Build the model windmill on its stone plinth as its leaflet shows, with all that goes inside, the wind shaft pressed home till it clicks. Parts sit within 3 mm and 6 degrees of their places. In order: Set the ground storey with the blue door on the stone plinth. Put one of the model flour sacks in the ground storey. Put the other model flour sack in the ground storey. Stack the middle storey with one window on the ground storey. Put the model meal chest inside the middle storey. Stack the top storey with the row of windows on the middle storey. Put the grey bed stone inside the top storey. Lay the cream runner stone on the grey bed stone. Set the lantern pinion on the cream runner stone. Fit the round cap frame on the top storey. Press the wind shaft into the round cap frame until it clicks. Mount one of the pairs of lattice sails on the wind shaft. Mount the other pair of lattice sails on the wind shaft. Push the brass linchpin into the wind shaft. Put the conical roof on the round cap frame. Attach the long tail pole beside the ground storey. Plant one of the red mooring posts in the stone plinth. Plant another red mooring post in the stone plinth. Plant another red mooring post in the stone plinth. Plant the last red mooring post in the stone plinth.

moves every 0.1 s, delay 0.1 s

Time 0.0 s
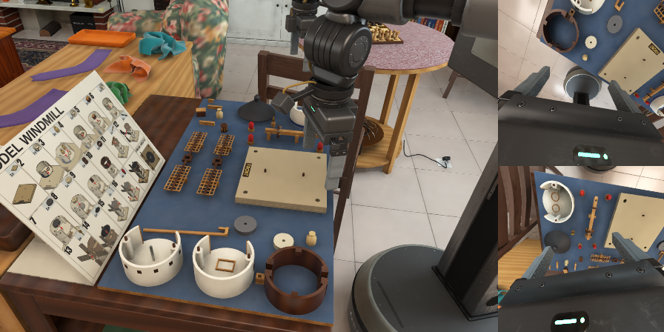C537 R536606506500600500519500402110e562528559 L531605387500600500481500598110e581529354

hold
B500500504
B500500515
B500500531
R500500497 L501500497 B500500547
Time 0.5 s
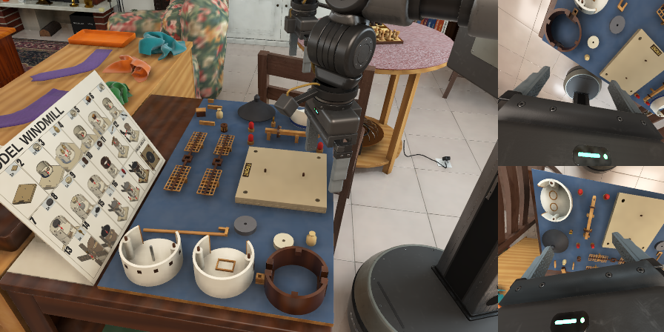C537 R534606503500600500521500402110e560528557 L533605384500600500479500598110e583529353

B500500559
B500500568
L501500499 B500500573
R501499500 L501500500 B500500575
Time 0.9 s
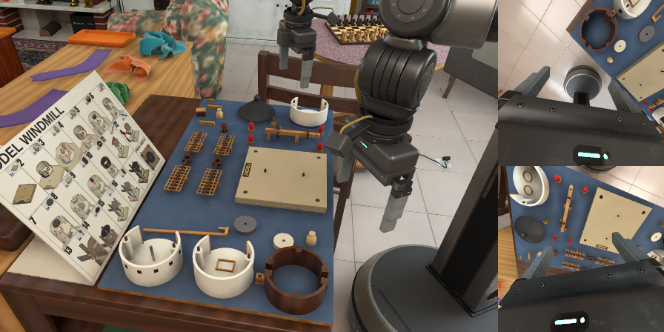C537 R527606473500600500540500409110e541528531 L550605357500600500459500591110e607529336

B500500573
B500500567
B500500559
B500500548
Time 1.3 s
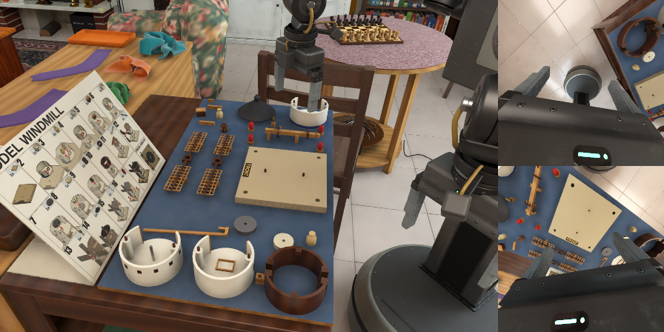C537 R527606444500600500558500418110e529528504 L572605335500600500442500582110e631529326

R499500502 B500500534
L499499502 B500500517
R499500503 B505500505
L498499503 B516500500
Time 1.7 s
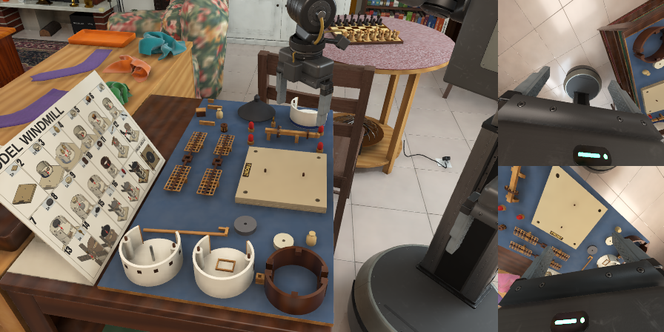C537 R528605435500600500563500422110e525528494 L580605329500600500437500578110e639529323

B531500499
B545500500
B553500500
B555500500
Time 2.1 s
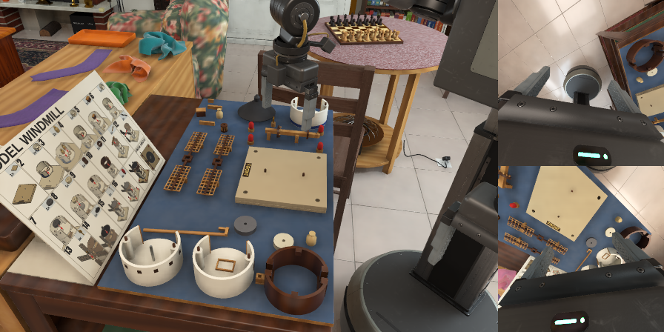C537 R514605425500600500563500422110e512528484 L567605318500600500437500578110e626529313

B550500500
R502499503 B539500500
L503497503 B525500500
B511500499
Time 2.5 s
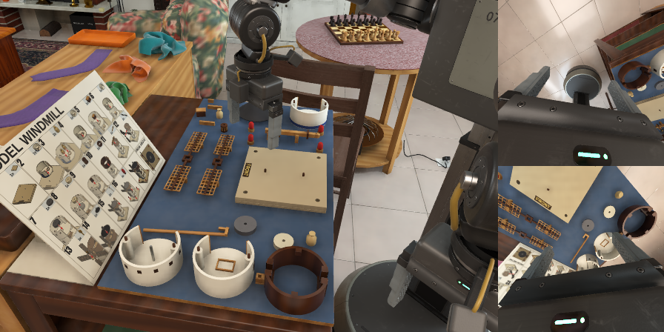C537 R500606414501600500563500422110e499528474 L553606307500600500437500578110e613529303

B502500493
B500500483
B500500470
R498501501 B501500459
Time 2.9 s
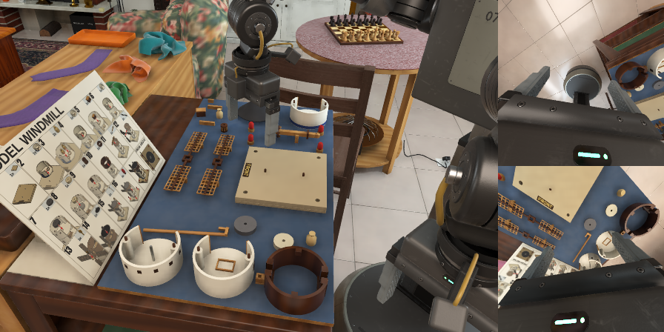C537 R501605420500600500559500420110e500528480 L548605311500600500441500580110e607529304

R497501502 L497501501 B502500450
R499500502 L498500502 B503500441
B502500434
B502500426
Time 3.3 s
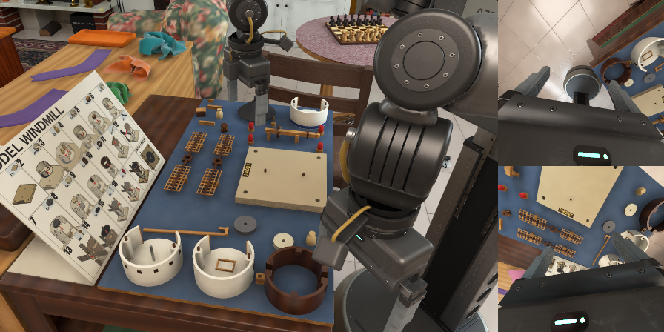C537 R499606444500600500545500411110e509528502 L527605329500600500455500589110e585529311

R501500502 B503500422
B503500419
B503500417
L500500501 B503500418
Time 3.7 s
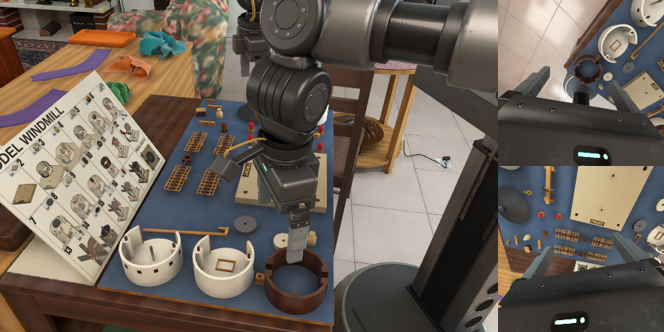C537 R503606472500600500527500404110e523528524 L508605354500600500473500596110e564529323

B504500418
R501499500 B503500423
B503500428
B503500433
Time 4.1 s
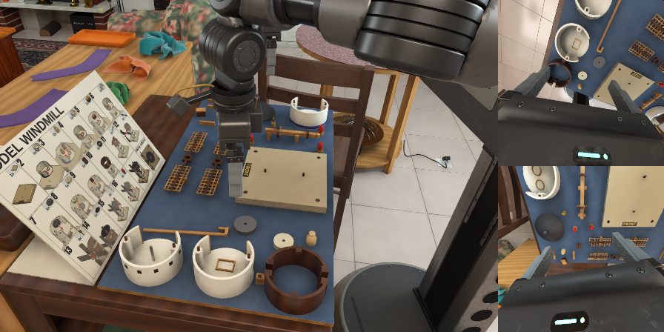C537 R517606506500600500501500400110e552528554 L491605391500600500499500600110e535529349

B502500440
L500500498 B502500449
R500499499 B502500460
B501500471
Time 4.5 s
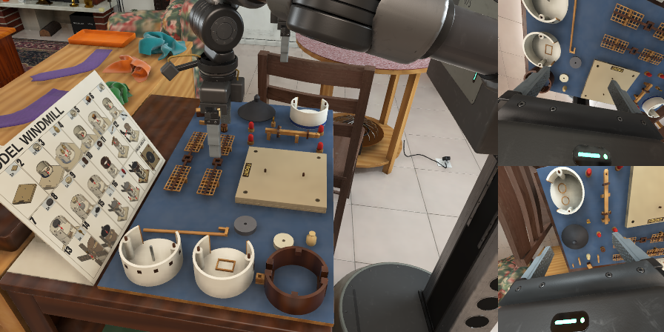C537 R529606525500600500486500401110e571528566 L486605414500600500514500599110e522529366

R499500497 L500500498 B500500482
hold
R500500498 L501499497
R499499499 L500500498
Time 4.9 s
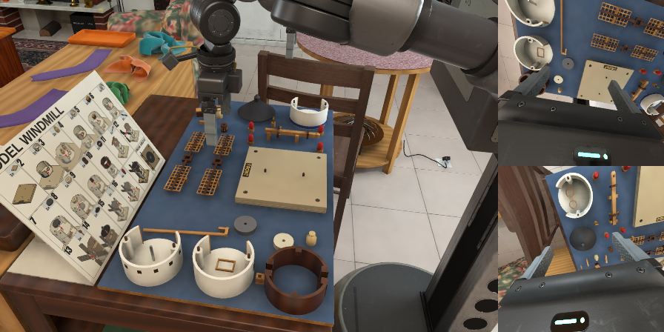C537 R531606528500600500483500402110e575528568 L485605418500600500517500598110e520529370

hold
R500500500
hold
hold
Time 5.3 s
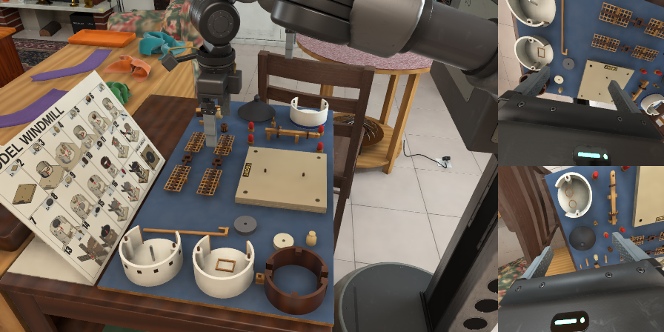C537 R531606527500600500483500401110e574528568 L485605418500600500517500599110e520529370

hold
hold
hold
hold
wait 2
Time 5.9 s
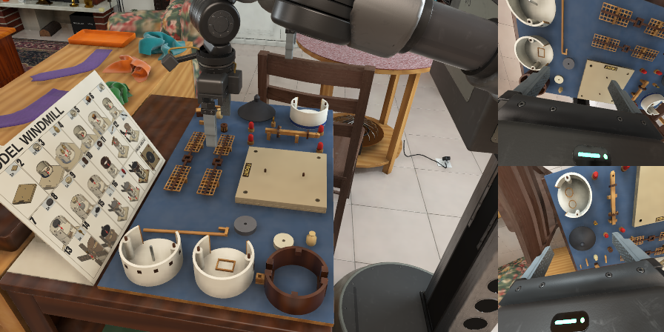C537 R531606527500600500483500401110e574528568 L485605418500600500517500599110e520529370

R509495496500497500460e505491501
R519492492500492500460e510483501
R532500486500485500460e513479501
R541516482500479500460e510484501
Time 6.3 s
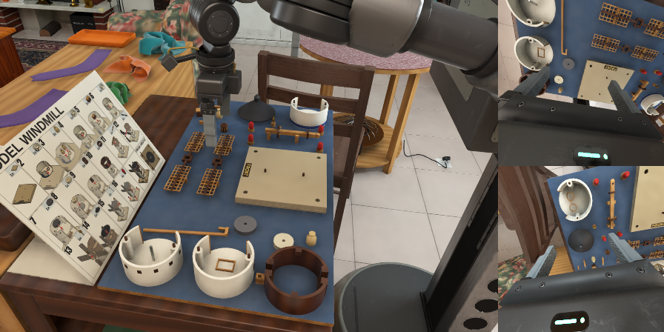C537 R537605524500600500493500400083e577523568 L485605418500600500517500599110e520529370

R541533483500475500460e501500501
R534545486500473500461e492516502
R527553489499472499500
R522554490499472499500
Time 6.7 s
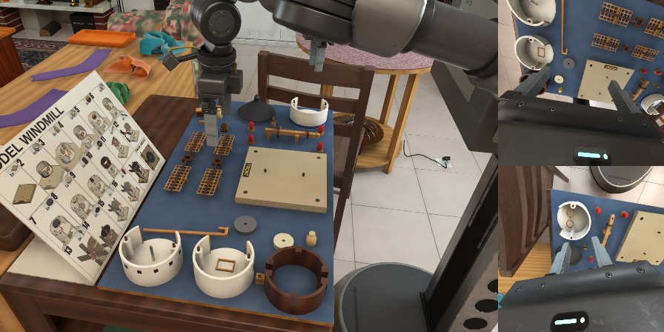C537 R552621518500600500529500404030e575527568 L485605418500600500517500599110e520529370

R518550492500475500500
R514545494500480500500
R509538496500486500500
R505530498500490500500
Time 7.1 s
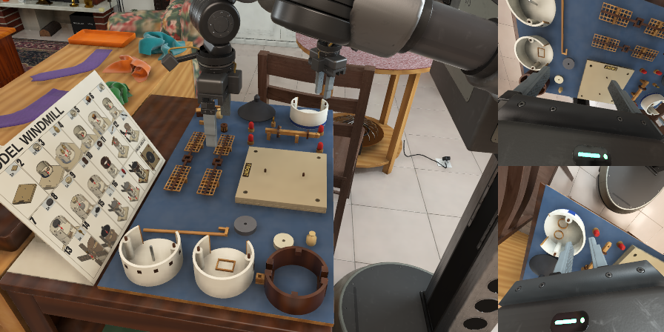C537 R557639515500600500556500417030e569542567 L485605418500600500517500599110e520529370

R502520500
R500511500500498501500
R500505500
hold
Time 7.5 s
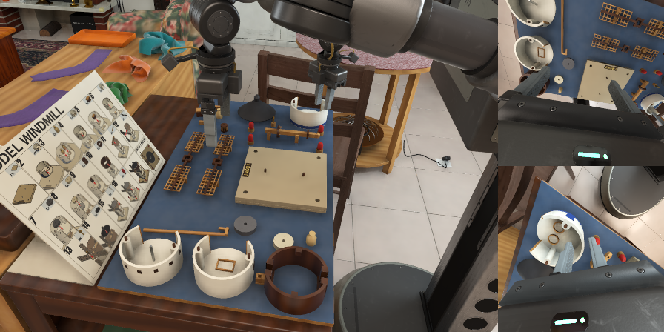C537 R558645515500600500560500420030e568547567 L485605418500600500517500599110e520529370

hold
hold
R500501499
R501503499
R501505499
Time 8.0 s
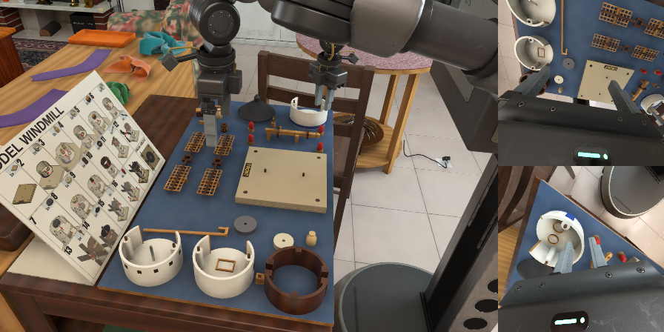C537 R558646515500600500560500420030e568547567 L485605418500600500517500599110e520529370

R501505500
R501505500500499500500
R501505500
R500506499
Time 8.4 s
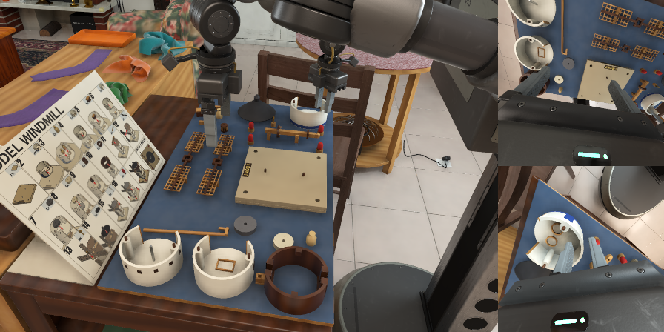C537 R558648515500600500560500420030e567549567 L485605418500600500517500599110e520529370

R500506499
R500505499
R501505500
R500505500
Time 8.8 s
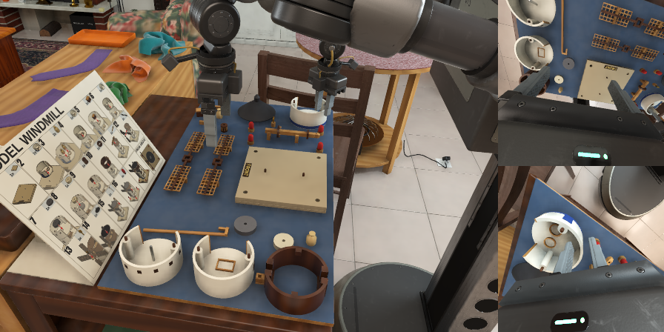C537 R558650515500600500560500420030e567551567 L485605418500600500517500599110e520529370

R500506500
R500505500
R500506500
R500505500
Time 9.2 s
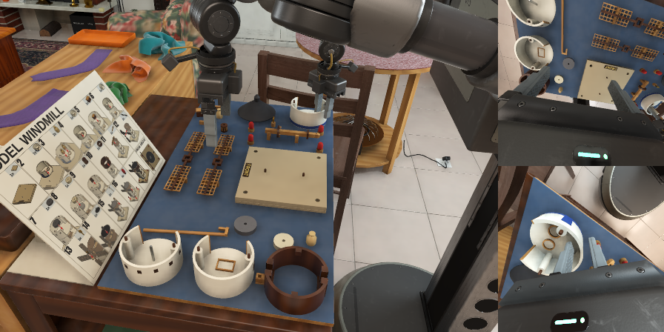C537 R558653515500600500560500420030e567553566 L485605418500600500517500599110e520529370

R500506500
R500505500
R500505500
R501504500
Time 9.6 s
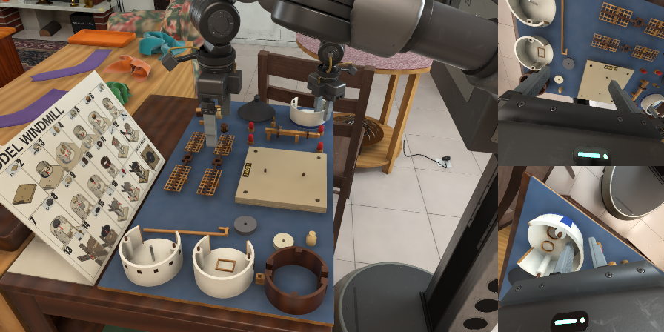C537 R558655515500600500560500420030e566555566 L485605418500600500517500599110e520529370

hold
hold
hold
R500500500499500499470
hold
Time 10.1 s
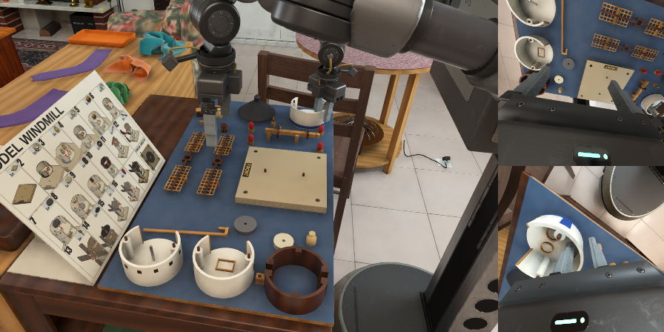C537 R558656515500600500560500420030e567556567 L485605418500600500517500599110e520529370

R500500500500500500500
hold
hold
hold
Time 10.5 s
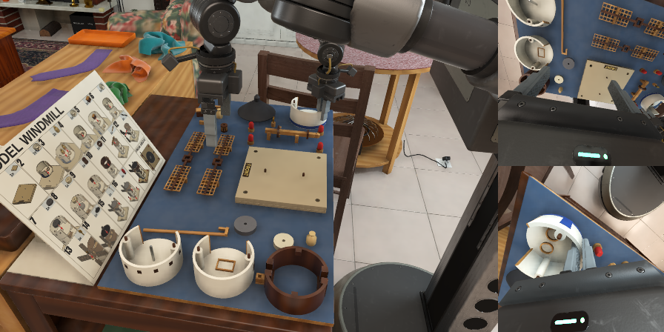C537 R558656515500600500560500420006e567556567 L485605418500600500517500599110e520529370

R500494499500498500500
R499483499500494500500
R496472495500486500500
R492466488500475500500
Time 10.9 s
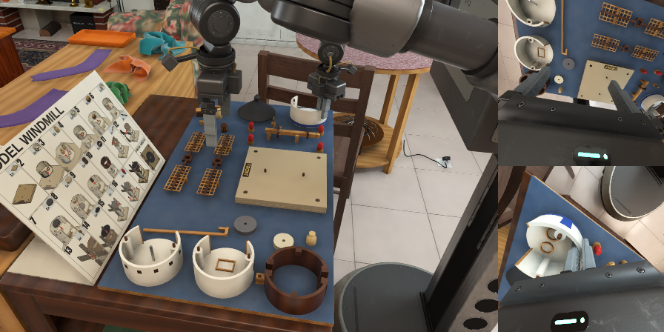C537 R558652515500600500565500424006e567551567 L485605418500600500517500599110e520529370

R487467482501466500500
R484471478500463500500
R482477476500461500500e485478478
R481481476500461500500e484481474
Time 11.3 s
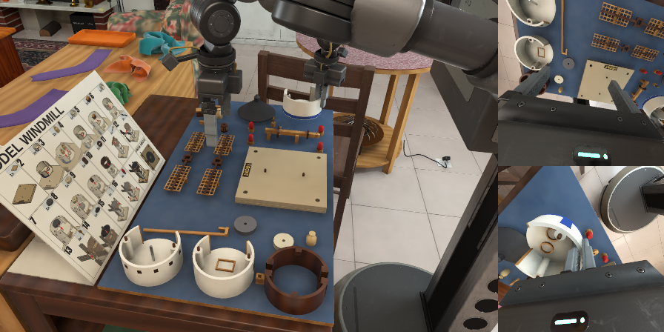C537 R552639507500600500592500460006e562542560 L485605418500600500517500599110e520529370

R481484476500460500500e485484475
R482486476500460500500e486488475
R482488475500461501500e487490476
R482490475500461501500e487491476
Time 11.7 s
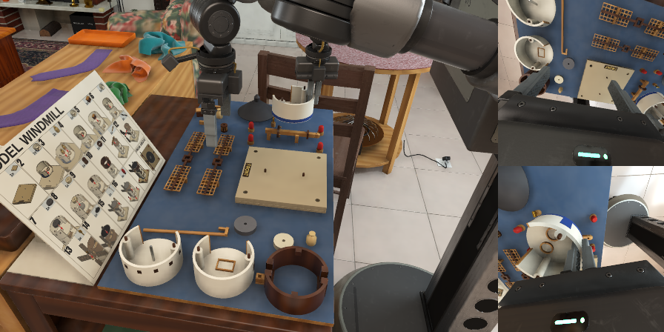C537 R546634499501600500600499508006e557537552 L485605418500600500517500599110e520529370

R482493476499461501500e489493477
R482495476499460501500
R482498476500460500500
R482499475500460500500
